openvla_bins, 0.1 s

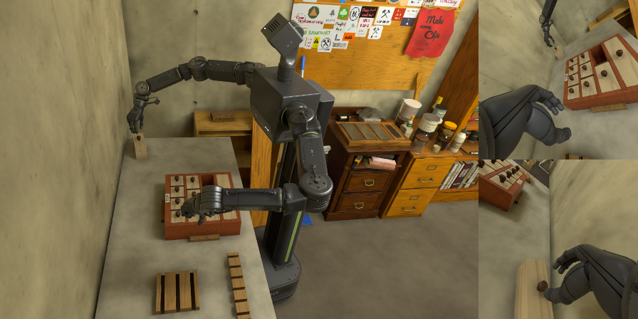R -506 -151 1638, -9 79 61, -34 55 -76, 35, tips 13 16 105, 20 63 105, 5 63 105, -8 34 56, -18 33 50. L -146 198 1094, -9 79 61, 66 51 -55, 30, tips 12 -18 104, 20 -60 105, 5 -61 105, -9 -34 56, -18 -33 50. Base. Camera 1068, 9 -79 -61

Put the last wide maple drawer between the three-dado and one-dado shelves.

128 128 128 128 128 128 109 128 128 128 128 128 128 128 128 128 128 128 128 128 128 128 128 128 128 128 128 128 95 128 128 128 128 128 128 128 128 128 128 128 128 128 128 128 128 128 128
